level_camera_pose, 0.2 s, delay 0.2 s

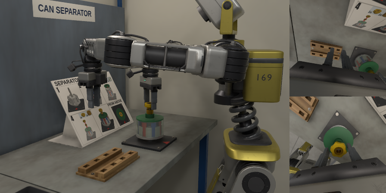R 22 266 1198, 0 100 0, -42 0 91, 56. L -189 232 1066, 0 100 0, 48 0 88, 24. Base. Camera 1248, 0 19 98, 100 0 0
R506567550500600500458500591056 L453558517500600500548500588024 B500500500

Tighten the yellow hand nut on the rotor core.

R506567550500600500452500588016
